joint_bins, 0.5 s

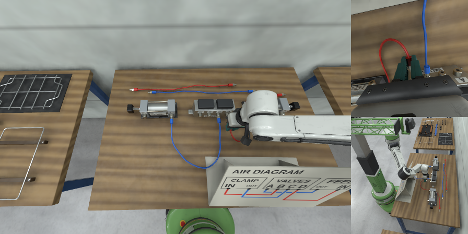R joints 64 83 -134 130 53 -63 78, 662 -57 918, 0 0 -100, -1 100 0, 14. Torso joints 581. Base. Head 0 69. Camera 498 195 1476, 36 0 -93, 0 -100 0

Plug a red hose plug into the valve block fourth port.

122 126 132 115 135 131 120 0 128 128 128 128 128 128
